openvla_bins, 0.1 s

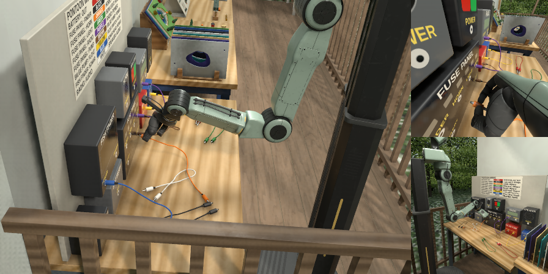R -223 5 1530, -55 76 35, 6 -39 92, 1, tips 23 41 129, 25 67 131, 8 54 76, -14 52 67. Base. Camera 964, 6 -84 -54

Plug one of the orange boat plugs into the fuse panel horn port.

128 128 128 128 128 128 0 128 128 128 128 128 128 128 128 128 128 128 128 128 128 128
